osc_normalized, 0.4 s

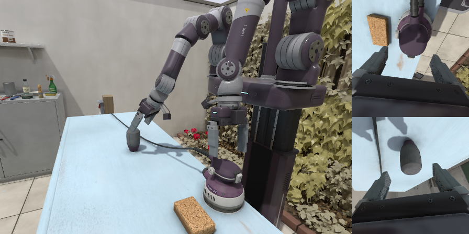R 475 -185 136, 32 -45 -83, 80 61 -1, 94. L 328 213 167, 6 20 -98, -100 1 -6, 94. Camera 681 585 400, -42 -86 -28, -90 43 3

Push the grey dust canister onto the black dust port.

[0.016, -0.010, -0.020, -0.020, -0.021, -0.044, -1.00, -0.016, 0.008, -0.033, -0.003, -0.016, 0.111, -1.00]
